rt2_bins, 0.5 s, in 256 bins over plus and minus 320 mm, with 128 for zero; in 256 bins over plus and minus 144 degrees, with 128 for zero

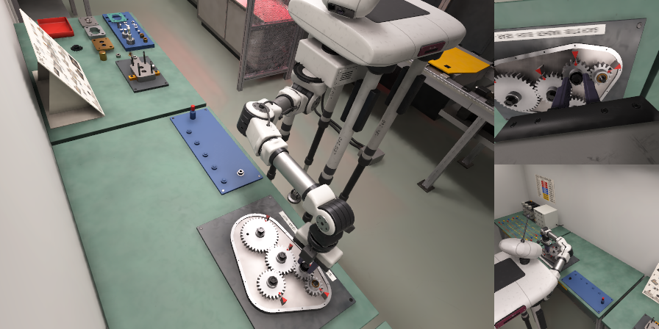R 597 495 68, 0 0 -100, -17 99 0, 24. Base. Camera 1021 680 832, -45 -53 -72, -84 53 13

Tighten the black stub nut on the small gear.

0 128 128 128 128 128 183 199 128 128 128
